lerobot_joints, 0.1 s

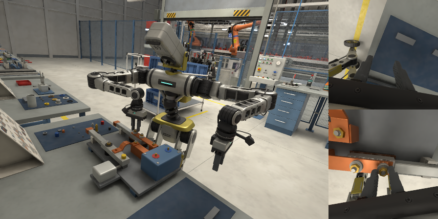R joints 84 33 -97 133 -101 86 -85, 276 -82 113, 0 0 -100, 8 -100 0, 23. L joints 118 79 -121 105 -86 85 -72, 389 413 167, 0 0 -100, 100 -9 0, 45. Torso joints 425. Base. Camera 1031 489 588, -83 -44 -34, -50 86 10
{"right_j1.pos": 84.0, "right_j2.pos": 33.2, "right_j3.pos": -97.0, "right_j4.pos": 132.8, "right_j5.pos": -100.7, "right_j6.pos": 85.8, "right_j7.pos": -84.5, "right_grip.pos": 21, "left_j1.pos": 117.9, "left_j2.pos": 79.2, "left_j3.pos": -121.4, "left_j4.pos": 104.6, "left_j5.pos": -86.0, "left_j6.pos": 85.1, "left_j7.pos": -71.5, "left_grip.pos": 41, "t1.pos": 425.5, "forward.pos": 0.0, "left.pos": 0.0, "turn_left.pos": 0.0}

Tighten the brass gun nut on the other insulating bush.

{"right_j1.pos": 85.9, "right_j2.pos": 33.0, "right_j3.pos": -99.2, "right_j4.pos": 132.7, "right_j5.pos": -100.3, "right_j6.pos": 83.8, "right_j7.pos": -113.8, "right_grip.pos": 21, "left_j1.pos": 117.7, "left_j2.pos": 79.2, "left_j3.pos": -121.6, "left_j4.pos": 104.6, "left_j5.pos": -86.0, "left_j6.pos": 84.8, "left_j7.pos": -71.5, "left_grip.pos": 41, "t1.pos": 427.3, "forward.pos": 0.1, "left.pos": 0.0, "turn_left.pos": 0.0}
